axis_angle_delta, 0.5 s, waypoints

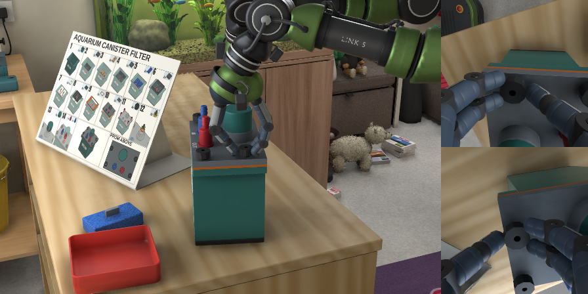R 636 -105 211, 5 13 -99, -3 99 13, 19, tips 0 -18 146, 12 17 147, -12 19 146. L 627 72 210, -12 -5 -99, 99 -2 -12, 19, tips 0 18 146, 12 -18 147, -12 -17 147. Base. Camera 666 1128 672, 0 -92 -40, -100 0 -2

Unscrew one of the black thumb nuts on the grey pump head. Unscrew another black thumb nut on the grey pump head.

right position: 0.2 0.1 -0.1; rotation: 0.00 -0.01 1.00 48.4; gripper: 0.0; thumb: 0.0 1.6 -0.8; index: 0.0 -1.4 -0.6; middle: 0.0 -1.2 -0.5
left position: -0.1 0.1 0.0; rotation: 0.00 0.01 1.00 48.6; gripper: 0.0; thumb: 0.0 -2.0 -1.0; index: 0.0 1.5 -0.6; middle: 0.0 1.6 -0.7
base: 0.0 0.0 0.0
